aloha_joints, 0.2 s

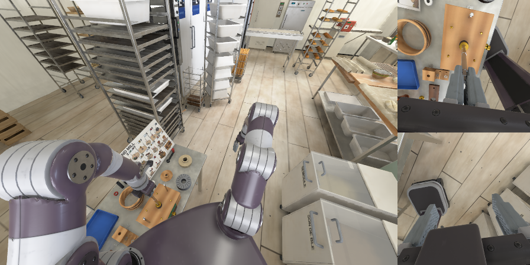R joints 43 45 19 79 0 37 -43, 398 -504 257, 0 0 -100, 0 -100 0, 94. L joints -19 7 32 123 0 18 153, 313 101 312, 0 0 -100, -71 -70 0, 9. Torso joints 898. Base. Camera 16 -33 974, 63 -26 -73, -39 -92 0
[-0.332, 0.122, 0.550, 2.143, 0.007, 0.322, 2.670, 0.09, 0.750, 0.777, 0.325, 1.387, 0.000, 0.653, -0.750, 1.00, 0.898, 0.000, 0.000, 0.000]

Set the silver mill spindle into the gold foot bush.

[-0.330, 0.133, 0.560, 2.139, 0.007, 0.307, 2.670, 0.00, 0.750, 0.777, 0.325, 1.386, 0.000, 0.654, -0.750, 1.00, 0.898, 0.000, 0.000, 0.000]
